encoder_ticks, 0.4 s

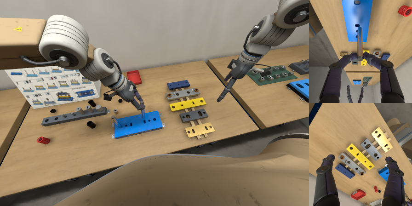R joints 142 55 -141 118 -73 21 8, 329 -404 234, 0 0 -100, -70 71 0, 126, tips 0 -74 146, 0 74 147. L joints 105 10 -100 103 -56 8 12, 351 -19 211, 2 -40 -92, 100 7 -1, 12, tips 0 14 145, 0 -15 146. Torso joints 541. Base. Head -13 56. Camera 88 -18 598, 54 -12 -83, -23 -97 0
3666,2679,445,3385,1219,2285,2140,126,0,-74,146,0,74,147,3240,2159,914,3225,1411,2138,2182,12,0,14,145,0,-15,146,541,0,0,2048,1899,2689

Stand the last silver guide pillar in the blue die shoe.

3666,2677,447,3386,1219,2287,2143,126,0,-74,146,0,74,147,3207,2041,906,3128,1428,2126,2151,0,0,-3,137,0,10,134,541,0,0,2048,1899,2689
